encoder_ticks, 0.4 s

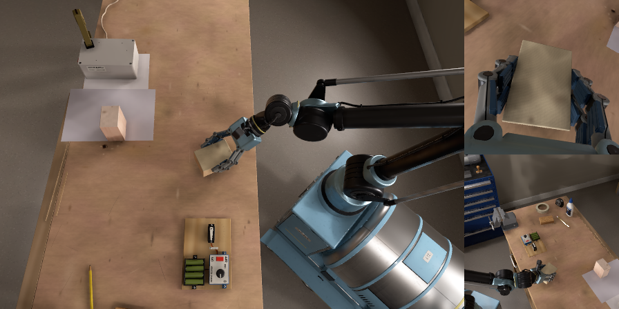R joints -29 -12 120 -142 -54 -54, 659 366 56, 27 72 -64, 94 -35 0, 75. Camera 409 657 938, 22 -35 -91, -71 -70 9
1717,1914,3415,428,1437,1438,75

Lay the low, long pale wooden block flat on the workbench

1717,1932,3452,429,1437,1437,65
